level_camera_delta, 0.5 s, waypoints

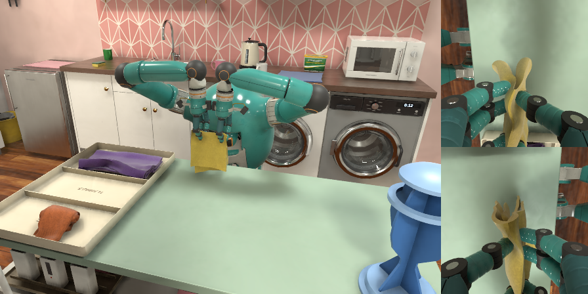R -67 443 1089, 6 100 1, 27 -3 96, 4, tips 0 -9 143, 12 12 145, -12 13 145. L 11 444 1068, -4 100 4, -28 3 -96, 3, tips 0 9 143, 12 -12 145, -12 -10 145. Base. Camera 1408, 0 41 91, 100 -1 0

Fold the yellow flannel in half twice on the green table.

R499500503500501500496t500518490i500484493m500483493 L499500502500501500497t500482490i500517492m500516492 B500500500
